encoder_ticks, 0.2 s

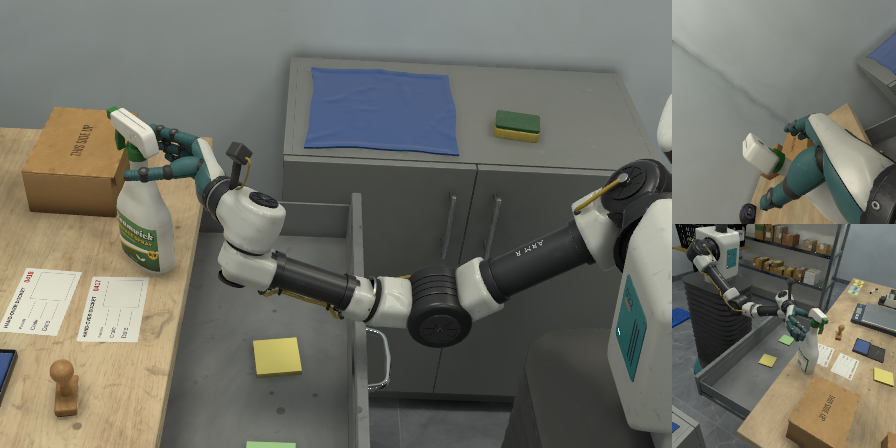R joints 51 1 66 -70 -49 152, 747 -348 362, 99 -15 -1, -15 -99 0, 96, tips 15 -12 123, 21 104 125, 4 106 125, -13 107 122, -28 104 102. Torso joints 255. Camera 504 745 1154, -4 -77 -64, -100 0 6
2630,2062,2794,1253,1492,3783,96,15,-12,123,21,104,125,4,106,125,-13,107,122,-28,104,102,255

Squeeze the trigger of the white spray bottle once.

2630,2063,2795,1254,1495,3779,96,15,-13,123,21,106,124,4,107,125,-13,107,122,-28,104,103,255
